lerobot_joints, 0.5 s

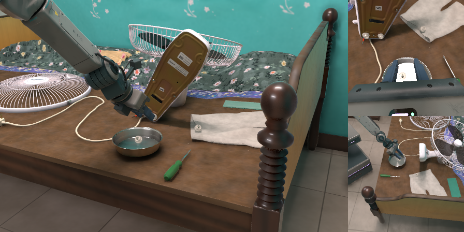R joints -28 37 2 101 -42 -2 -140, 638 339 585, 57 37 -74, 54 -84 0, 36. Torso joints 157. Camera 390 -649 1007, 30 87 -39, 94 -33 -2
{"j1.pos": -28.3, "j2.pos": 37.2, "j3.pos": 1.9, "j4.pos": 101.4, "j5.pos": -42.2, "j6.pos": -1.7, "j7.pos": -140.5, "grip.pos": 32, "t1.pos": 157.3}

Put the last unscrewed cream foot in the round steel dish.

{"j1.pos": -6.5, "j2.pos": 54.7, "j3.pos": 26.3, "j4.pos": 78.6, "j5.pos": -57.5, "j6.pos": 0.8, "j7.pos": -148.3, "grip.pos": 36, "t1.pos": 157.3}
